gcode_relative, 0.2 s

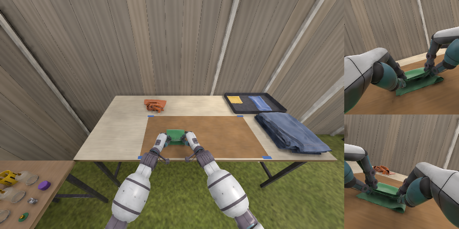R 641 -82 834, 54 39 -74, 81 0 59, 0, tips 17 48 154, 30 62 155, 6 66 154. L 632 24 830, 54 -39 -74, -81 0 -59, 0, tips 20 -52 154, 30 -66 156, 6 -65 155. Base. Head 0 42. Camera 119 0 1550, 74 0 -67, 0 -100 0

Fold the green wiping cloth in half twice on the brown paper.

T1 G91 G1 X-1.2 Y0.0 Z0.1
T2 G91 G1 X-0.4 Y-0.1 Z0.0
